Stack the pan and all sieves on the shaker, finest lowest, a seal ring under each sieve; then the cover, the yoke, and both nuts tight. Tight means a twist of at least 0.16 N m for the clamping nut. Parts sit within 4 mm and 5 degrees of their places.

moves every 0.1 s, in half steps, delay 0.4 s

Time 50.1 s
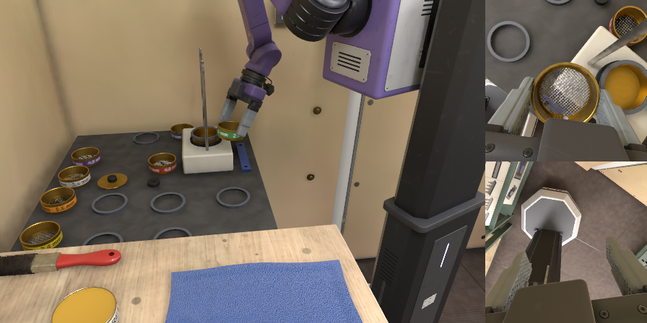C529 R583553526500600500566500575094e658465541 L494605490460589477450501587076e499477481

L432518519503546501500
L447522505500532504500
L467520500500518504500
hold
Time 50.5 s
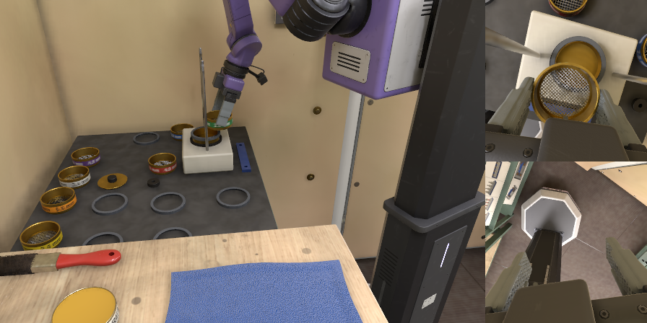C529 R582553526500600500566500575094e658465541 L483605502467594496488500599076e493475473

hold
hold
hold
L500500500
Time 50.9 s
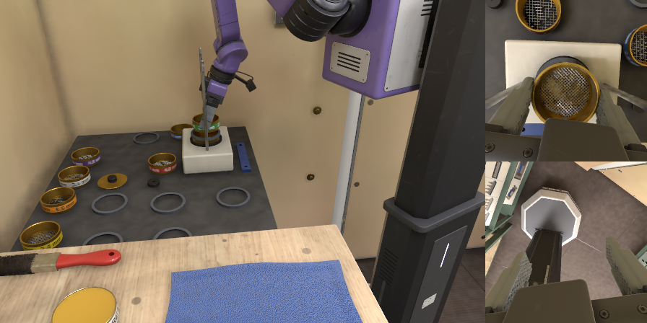C529 R582553526500600500566500575094e658465541 L476608502465594501503500600076e492477474

L500504500
L500508500
L500510500
L499512498
L500512500
L502512499
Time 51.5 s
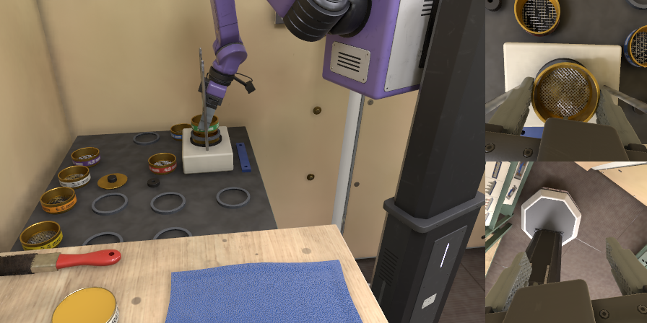C529 R582553526500600500566500575094e658465541 L476608502464593501503500600076e491478474

L502510499
L500510500
L500508500
hold
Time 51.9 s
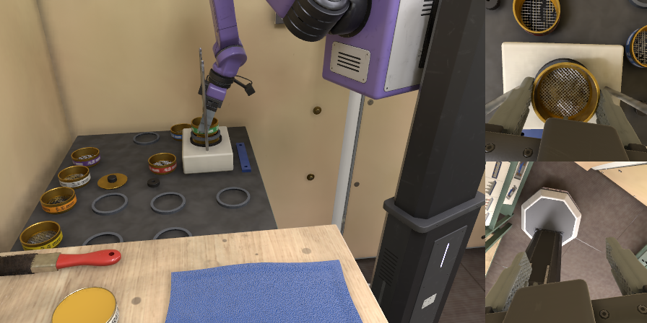C529 R582553526500600500566500575094e658465541 L476610502465593501503500600076e491480475

hold
L500500500501502502510
hold
hold
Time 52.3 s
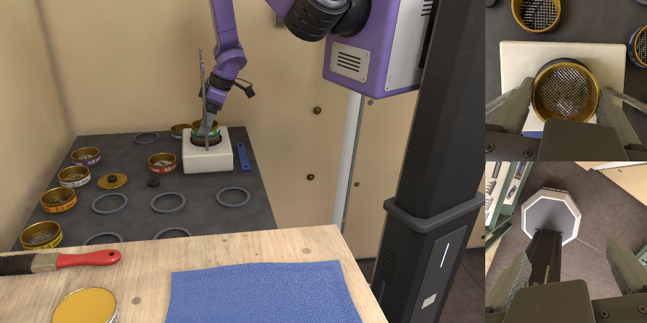C529 R582553526500600500566500575094e658465541 L476612502465593501503500600076e490481476

L500500500500500500500
hold
hold
hold
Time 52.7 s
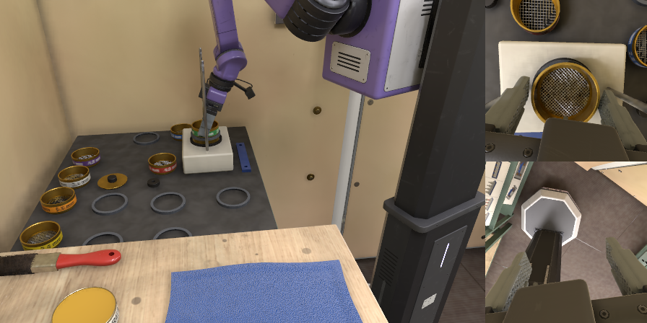C529 R582553526500600500566500575094e658465541 L476612502464593502503499600086e490481476

L504494498
L506488499499498498500
L513484500498498496500
L521482503e517482499
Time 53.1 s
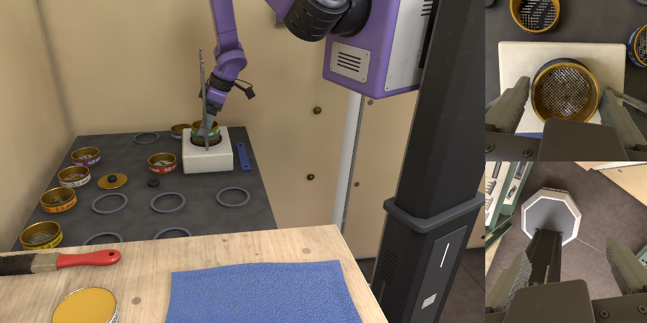C529 R582553526500600500566500575094e658465541 L476612502464593502503499600086e490481476

L534482502498498492500e516480497
L547482502499496489500e512482492
L560486496499492483500
L569494487499488479500
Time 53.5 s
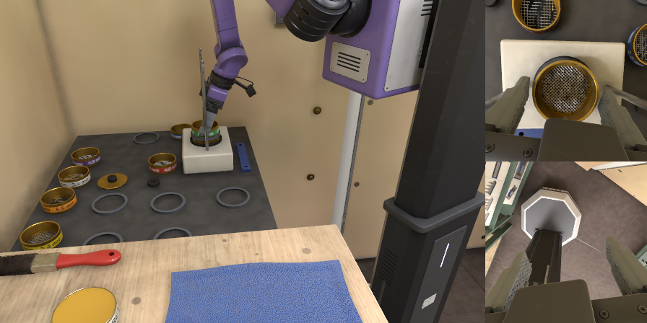C529 R582553526500600500566500575094e658465541 L478610502465594501502500600086e491479475

L570504471501486475500
L563516455502482472500
L550528428502476472500
L537536405503470474460
